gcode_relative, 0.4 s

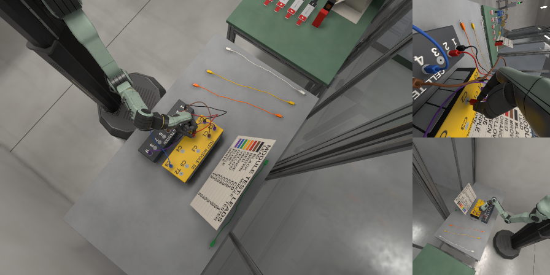R 639 -258 143, 61 -32 -72, 42 91 -4, 0, tips 23 43 149, 21 69 151, 8 53 80, -14 49 71. Base. Camera 781 -509 1289, -6 21 -98, 96 29 0

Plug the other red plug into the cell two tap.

G91 G1 X0.3 Y-0.1 Z-5.1
